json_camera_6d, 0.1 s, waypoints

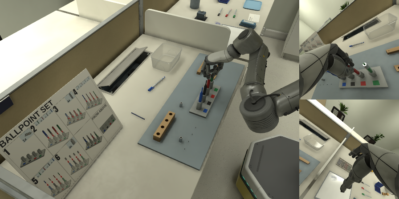R 475 -623 1311, 0 73 69, -89 -32 33, 104, tips 9 -10 133, 25 112 135, 7 113 135, -11 113 131. L 279 -113 1177, -5 72 69, 99 13 -6, 3, tips 17 -40 134, 26 -58 136, 6 -60 135, -11 -46 61. Base. Camera 865, 1 -73 -69
{"right": {"position": [0.475, -0.623, 1.311], "rotation": [-0.459, 0.608, -0.647, -0.888, -0.318, 0.331], "gripper": 0.104, "thumb": [0.009, -0.010, 0.133], "index": [0.025, 0.112, 0.135], "middle": [0.007, 0.113, 0.135], "ring": [-0.011, 0.113, 0.131]}, "left": {"position": [0.279, -0.113, 1.177], "rotation": [0.126, -0.681, 0.722, 0.991, 0.125, -0.055], "gripper": 0.003, "thumb": [0.017, -0.040, 0.134], "index": [0.026, -0.058, 0.136], "middle": [0.006, -0.060, 0.135], "ring": [-0.011, -0.046, 0.061]}, "base": [0.000, 0.000, 0.000]}

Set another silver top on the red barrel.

{"right": {"position": [0.475, -0.623, 1.309], "rotation": [-0.459, 0.609, -0.647, -0.888, -0.319, 0.331], "gripper": 0.104, "thumb": [0.009, -0.010, 0.133], "index": [0.025, 0.112, 0.135], "middle": [0.007, 0.113, 0.135], "ring": [-0.011, 0.113, 0.131]}, "left": {"position": [0.280, -0.110, 1.176], "rotation": [0.836, -0.373, 0.402, 0.548, 0.608, -0.575], "gripper": 0.000, "thumb": [0.014, -0.049, 0.131], "index": [0.025, -0.055, 0.134], "middle": [0.007, -0.056, 0.134], "ring": [-0.011, -0.046, 0.061]}, "base": [0.000, 0.000, -0.001]}
